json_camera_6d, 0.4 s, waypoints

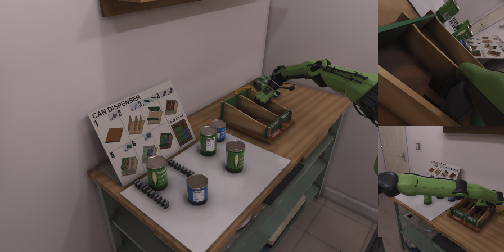R 362 -81 1470, -24 69 69, -70 37 -61, 8, tips 15 30 124, 16 63 126, 7 44 64, -10 38 58. Base. Camera 1541, -2 -86 -52
{"arm": {"position": [0.362, -0.081, 1.470], "rotation": [0.678, 0.624, -0.389, -0.696, 0.374, -0.613], "gripper": 0.008, "thumb": [0.015, 0.030, 0.124], "index": [0.016, 0.063, 0.126], "middle": [0.007, 0.044, 0.064], "ring": [-0.010, 0.038, 0.058]}, "base": [0.000, 0.000, 0.000]}

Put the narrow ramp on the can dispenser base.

{"arm": {"position": [0.363, -0.108, 1.454], "rotation": [0.678, 0.624, -0.388, -0.694, 0.370, -0.618], "gripper": 0.010, "thumb": [0.014, 0.028, 0.123], "index": [0.015, 0.063, 0.126], "middle": [0.007, 0.044, 0.064], "ring": [-0.010, 0.038, 0.058]}, "base": [0.000, 0.000, 0.000]}
